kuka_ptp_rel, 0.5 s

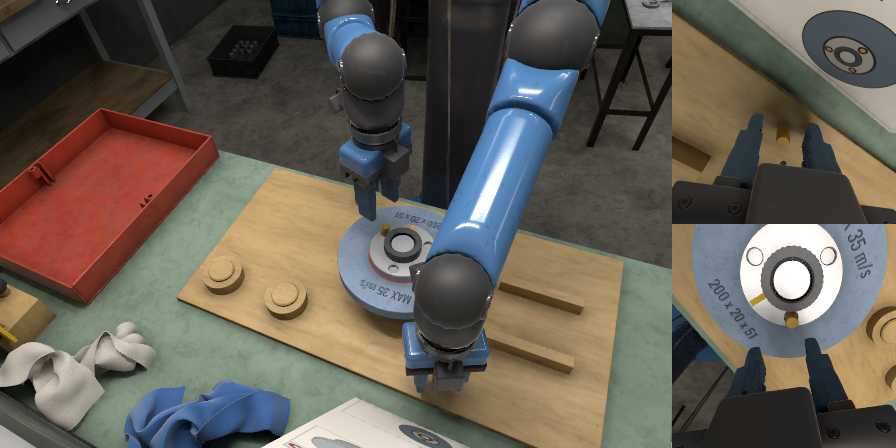R joints -32 17 96 0 -112 -39, 466 24 1000, 2 1 -100, 94 -33 2, 40. L joints -4 41 36 0 -77 30, 648 181 887, 0 0 -100, 44 -90 0, 40. Torso joints 802. Base. Camera 912 223 1526, -55 -35 -76, -43 90 -10

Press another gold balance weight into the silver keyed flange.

R: PTP_REL {A1 1.92, A2 -14.91, A3 13.57, A4 0.55, A5 1.73, A6 -36.06}
L: PTP_REL {A1 0.17, A2 1.97, A3 -5.24, A4 0.14, A5 3.03, A6 -0.19}
L: GRIP(0.9)
